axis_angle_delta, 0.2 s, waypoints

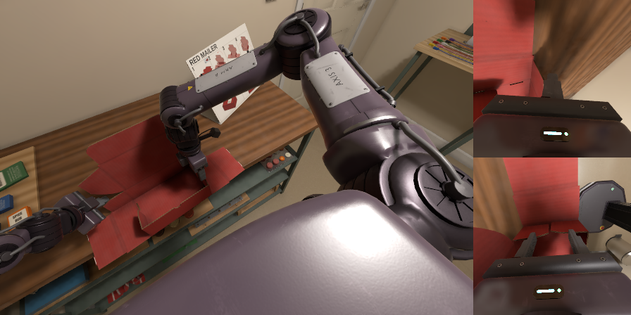R 471 -114 945, -1 0 -100, -100 -3 1, 65. L 550 195 923, 56 -33 -76, 83 25 50, 0. Base. Head -34 56. Camera 113 -38 1520, 47 -32 -83, -56 -83 0

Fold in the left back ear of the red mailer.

right position: -0.1 -0.2 -1.0; rotation: -0.62 -0.70 -0.35 0.2; gripper: 6.6
left position: -3.1 -0.9 -0.1; rotation: 0.97 0.25 0.00 2.9
base: 0.0 0.0 0.0
